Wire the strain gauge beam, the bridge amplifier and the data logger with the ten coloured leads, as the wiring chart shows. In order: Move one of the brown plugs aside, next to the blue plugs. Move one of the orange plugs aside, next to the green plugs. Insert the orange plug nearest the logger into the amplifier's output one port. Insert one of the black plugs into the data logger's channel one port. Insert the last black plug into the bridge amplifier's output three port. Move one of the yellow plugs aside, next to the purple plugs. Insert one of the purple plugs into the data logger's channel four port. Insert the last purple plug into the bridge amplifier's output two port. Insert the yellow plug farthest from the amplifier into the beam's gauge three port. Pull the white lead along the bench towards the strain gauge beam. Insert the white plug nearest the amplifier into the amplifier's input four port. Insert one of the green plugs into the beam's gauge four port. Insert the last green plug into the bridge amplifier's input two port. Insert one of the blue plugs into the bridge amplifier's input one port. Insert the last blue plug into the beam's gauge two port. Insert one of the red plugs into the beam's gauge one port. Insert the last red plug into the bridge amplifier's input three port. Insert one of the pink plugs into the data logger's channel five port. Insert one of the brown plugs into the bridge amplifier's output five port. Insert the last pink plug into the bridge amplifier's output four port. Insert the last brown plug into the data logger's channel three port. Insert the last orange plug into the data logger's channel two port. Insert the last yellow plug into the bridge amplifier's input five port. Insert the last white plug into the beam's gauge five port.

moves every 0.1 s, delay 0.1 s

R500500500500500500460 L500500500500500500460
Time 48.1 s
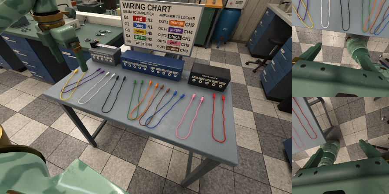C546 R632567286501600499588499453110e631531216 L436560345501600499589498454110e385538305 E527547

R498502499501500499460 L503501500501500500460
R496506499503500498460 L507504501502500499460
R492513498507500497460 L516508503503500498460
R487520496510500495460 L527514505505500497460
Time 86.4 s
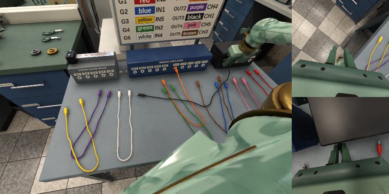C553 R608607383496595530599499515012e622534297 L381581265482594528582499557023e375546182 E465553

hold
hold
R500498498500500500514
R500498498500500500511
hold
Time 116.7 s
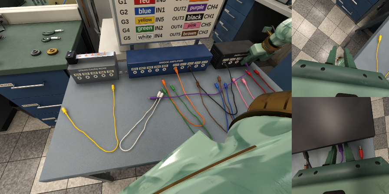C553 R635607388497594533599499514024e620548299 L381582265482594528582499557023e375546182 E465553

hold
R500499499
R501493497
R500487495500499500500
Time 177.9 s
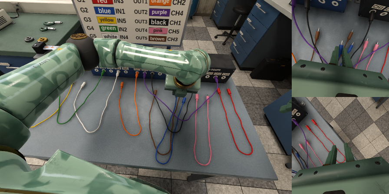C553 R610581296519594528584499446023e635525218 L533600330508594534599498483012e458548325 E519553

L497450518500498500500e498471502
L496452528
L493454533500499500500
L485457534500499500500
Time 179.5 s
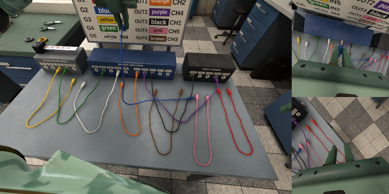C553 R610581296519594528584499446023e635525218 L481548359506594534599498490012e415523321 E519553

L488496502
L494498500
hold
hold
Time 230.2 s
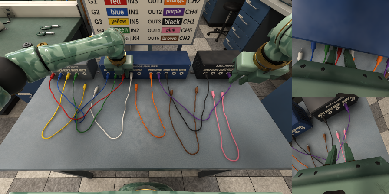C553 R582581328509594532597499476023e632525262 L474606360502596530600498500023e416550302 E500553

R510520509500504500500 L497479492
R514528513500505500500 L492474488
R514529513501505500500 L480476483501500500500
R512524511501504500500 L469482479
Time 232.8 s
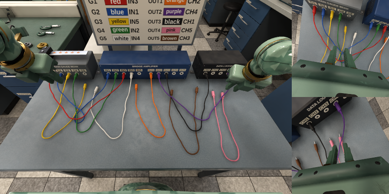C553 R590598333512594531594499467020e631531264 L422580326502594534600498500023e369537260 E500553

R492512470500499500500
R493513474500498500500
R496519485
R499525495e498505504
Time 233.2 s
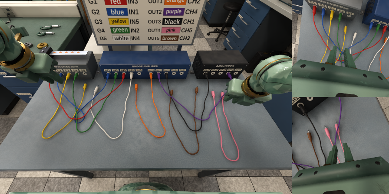C553 R587603322511594532595499469020e634534258 L422580326502594534600498500023e369537260 E500553

R500525502e496503509
R501521505
R503514509
R505506514
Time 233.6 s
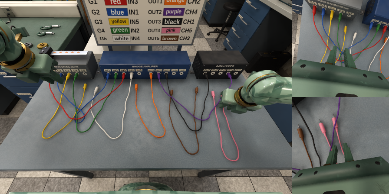C553 R587614322511594532595499469020e633536261 L422581326502594534600498500023e369537260 E500553

R505501516
R505499515
R504498516
R504499516
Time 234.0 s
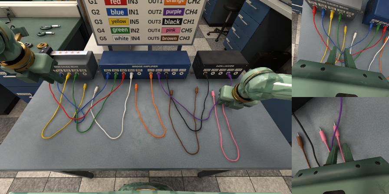C553 R589615328511594532595499469020e631537264 L422580326502594534600498500023e369537260 E500553

R504499516
R504499515
R504499512
R503499508
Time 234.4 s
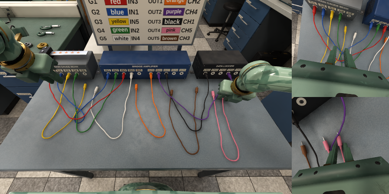C553 R590615335511594531595499469020e629537268 L422580326502594534600498500023e369537260 E500553

R502499504
hold
R500500500
R500500500500500500480
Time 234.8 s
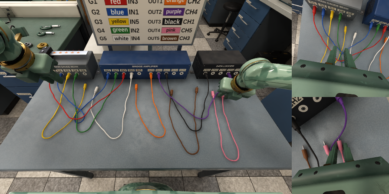C553 R591615337511594532595499469020e629537268 L422580326502594534600498500023e369537260 E500553

hold
hold
hold
R500499499
R501495499
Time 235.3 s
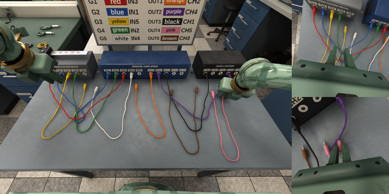C553 R591615337511594532595499469011e629537269 L422580326502594534600498500023e369537260 E500553

R502491497
R505492490
R509494484
R509490483
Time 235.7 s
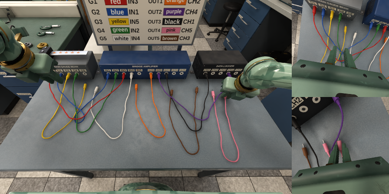C553 R593612335511594532595499469011e630536266 L422580326502594534600498500023e369537260 E500553

R506483484
R502475488500498500500
R501469493500496500500
R507471502500495499500
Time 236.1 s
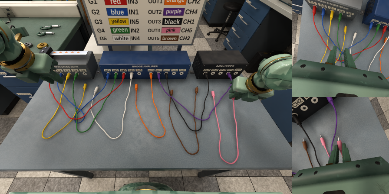C553 R595606329511594532596499470011e634535258 L422580326502594534600498500023e369537260 E500553

R515478512500493499500
R526488524501491500500
R532496532501489500500
R533501535502489500500e497498508
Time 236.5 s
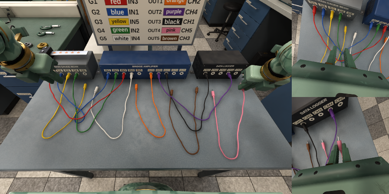C553 R601596334508594533598499481011e635533255 L422580326502594534600498500023e369537260 E500553

R530506533502490499500
R521514527502491499500
R511521521502493500500
R504521518501496500500
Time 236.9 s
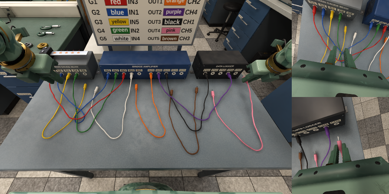C553 R613601349502593536600499497011e633534260 L422581326502594534600498500023e369537260 E500553

R501517517
R499510514
R499504509
R500501504
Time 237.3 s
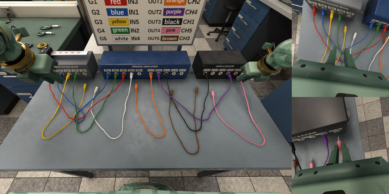C553 R614607355501593536600499499011e630536266 L422581326502594534600498500023e369537260 E500553

hold
R500499500
hold
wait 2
R500499502499499500500
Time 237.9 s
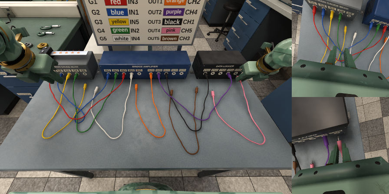C553 R614607356501593536600499499011e629536268 L422581326502594534600498500023e369537260 E500553

R500498505498499500500
R499498509
R499498512
R500499513
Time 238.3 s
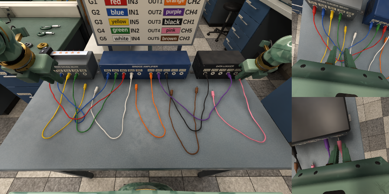C553 R614607359501594534600499500011e628536270 L422581326502594534600498500023e369537260 E500553

R500500514
R500500510
hold
R500500501
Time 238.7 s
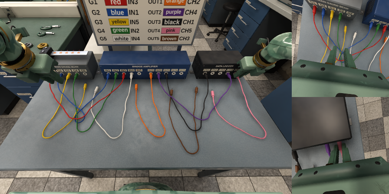C553 R614607363501594533600499500011e625537275 L422581326502594534600498500023e369537261 E500553

R500500498
hold
R499500498
hold
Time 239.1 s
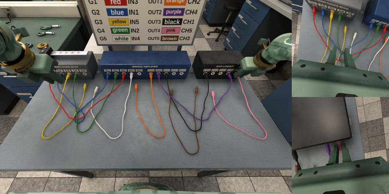C553 R614607362501594535600499500011e626537273 L422581326502594534600498500023e369537260 E500553

hold
R499500498500500500514
R499500498500500500512
hold
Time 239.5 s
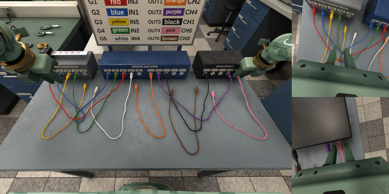C553 R614607362501594535600499500025e626537273 L422581326502594534600498500023e369537260 E500553

hold
R500497499
R500491497
R498484494e504490493
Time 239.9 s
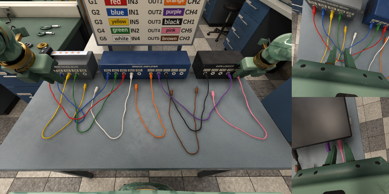C553 R614606361501594535600499500023e626536272 L422581326502594534600498500023e369537260 E500553

R495477490
R486476488500501500500
R473481489499502500500
R462487489499503500500
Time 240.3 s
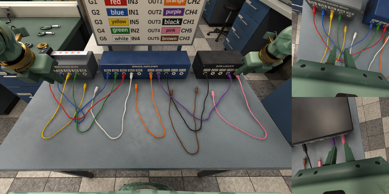C553 R609597357501594535600499499023e628532269 L422581326502594534600498500023e369537260 E500553

R453489489499504500500
R449491488500504500500
R447494488500503500500e488489516
R447496488500503500500e484488520
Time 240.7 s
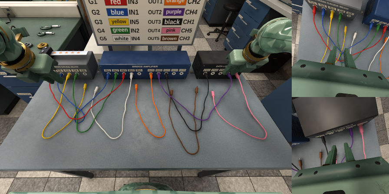C553 R589593353504594535600499493023e626529272 L422581326502594534600498500023e369537260 E500553

R446497487499504500500e481488522
R446500486499504501500e478491524
R447503486499503501500e475492525
R448506487500503500500
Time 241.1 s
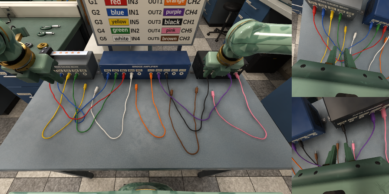C553 R566592347505594534599499488023e618524281 L422581326502594534600498500023e369537260 E500553

R447507489500504500500
R451508489500504501500
R456507489500503501500
R465506490500502501500
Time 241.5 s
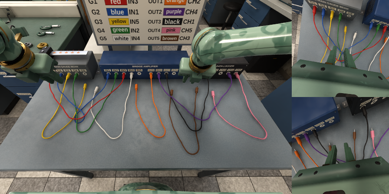C553 R545595342507594534598499482023e604522293 L422580326502594534600498500023e369537260 E500553

R471505492
R478504494499501500500
R486503496
R493501498500501500500
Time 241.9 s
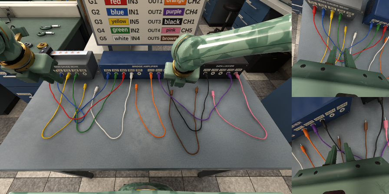C553 R533598339508594533598498480023e593521299 L422580326502594534600498500023e369537260 E500553

hold
hold
hold
hold
R503504502500501501500
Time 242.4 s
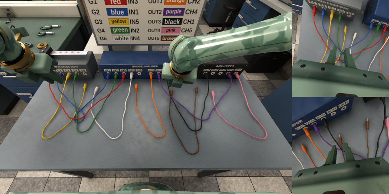C553 R532598339508594533598498479023e592521299 L422580326502594534600498500023e369537260 E500553

R506510504500502501500
R508519507500503500500
R508527509
R505526508501501500500
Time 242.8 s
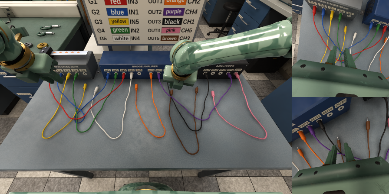C553 R535604341509594532597499476023e592524300 L422580326502594534600498500023e369537260 E500553

R500521504
R494514500
R490509498500500500500
R492508498
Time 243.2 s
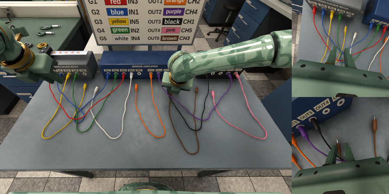C553 R534612343509594533597499476023e591531301 L422580326502594534600498500023e369537260 E500553

R497508499
R500505499
hold
hold
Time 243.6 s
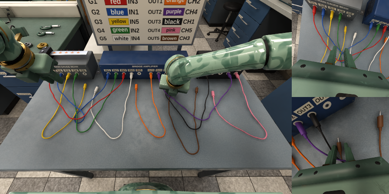C553 R532615343509594533597499476023e589533302 L422580326502594534600498500023e369537260 E500553

R500499500500500500477
hold
hold
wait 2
R501495499
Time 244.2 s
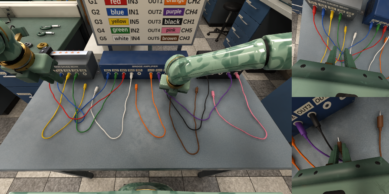C553 R532615343509594532597499476012e589533302 L422580326502594534600498500023e369537260 E500553

R503491500
R509491503
R514494505
R514491504
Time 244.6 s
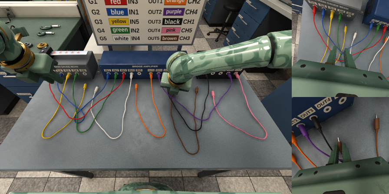C553 R534612343509594533597499476012e591531301 L422580326502594534600498500023e369537260 E500553

R510486502
R505476498500498500500
R502470495500496500500e506478494
R505470497500494500500e510482492
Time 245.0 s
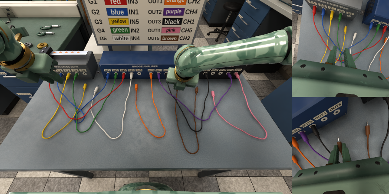C553 R538606344508594533597499477012e595528299 L422580326502594534600498500023e369537260 E500553

R510477502500492500500e513490491
R516489510500491500500
R519500516500490500500
R514513517500490500500
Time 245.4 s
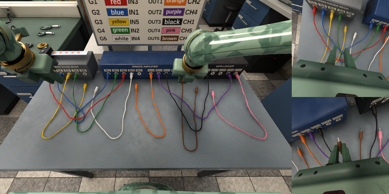C553 R542597346505594534599499488012e601523295 L422581326502594534600498500023e369537260 E500553

R508521515500492499500
R503520515501495499500
R500513515501498500500
R500507512
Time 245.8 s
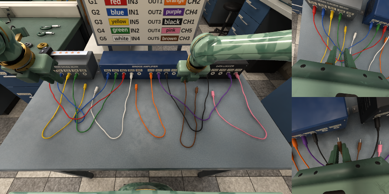C553 R546604352502594534600498500012e602529295 L422581326502594534600498500023e369537260 E500553

R500502508
R500499504
hold
hold
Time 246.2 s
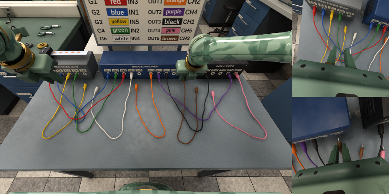C553 R546606357501594534600499500012e601531296 L422581326502594534600498500023e369537260 E500553

hold
R500500502
R500501506
R500501510
R500501512
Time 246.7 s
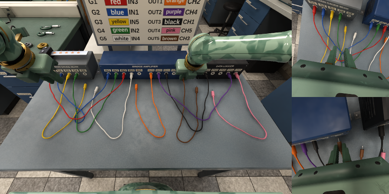C553 R546606358501594534600499500012e600532297 L422581326502594534600498500023e369537260 E500553

R500500513
R499500513
R499500510
hold
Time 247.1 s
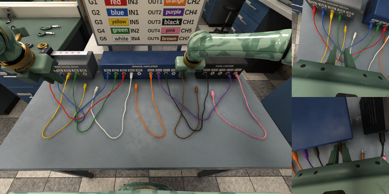C553 R546607363501594533600499500012e597533299 L422581326502594534600498500023e369537261 E500553

R500500501
R500500497
hold
hold
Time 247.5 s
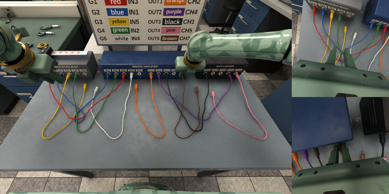C553 R547607362501594534600499500012e598533298 L422581326502594534600498500023e369537260 E500553

hold
R499500497500500500515
R499500497500500500511
R500499498
